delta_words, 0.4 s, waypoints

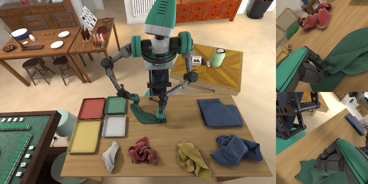R -123 1043 700, -2 100 0, 97 2 25, 0, tips 16 40 126, 22 52 126, 3 50 127, -12 47 122, -28 49 109. L 79 1087 530, 0 100 1, 27 -1 96, 6, tips 15 -36 125, 21 -56 126, 4 -58 126, -13 -52 122, -28 -55 109. Base. Camera 1108, -7 79 61, 100 9 0

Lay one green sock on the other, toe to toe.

R up 2t502529489i498485494m502491495r500500500l500500500 L right 2 up 6 tipaway 0 close 6t500490499i500509498m500509499r500504500l500505500 B500500500
